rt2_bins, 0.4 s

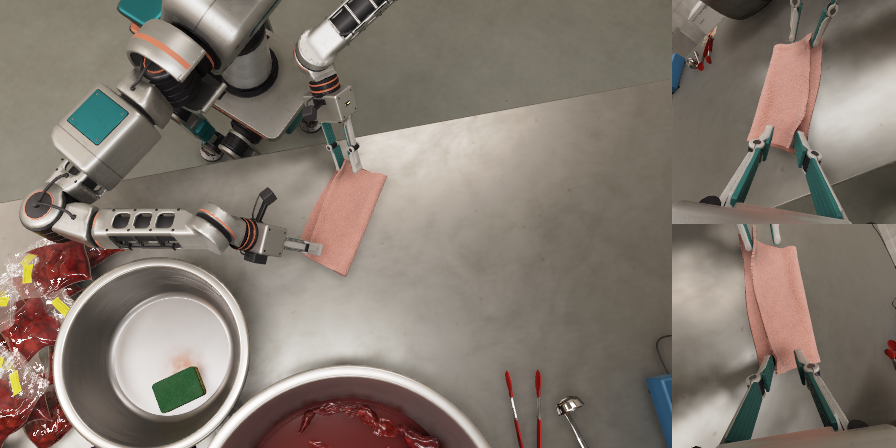R 557 -410 38, 50 37 -78, 80 15 58, 36. L 522 -195 37, 59 -40 -71, -80 -16 -58, 36. Camera 748 -588 1219, -14 21 -97, 83 55 0

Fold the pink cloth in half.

0 126 128 130 128 128 128 191 125 128 129 128 128 128 191
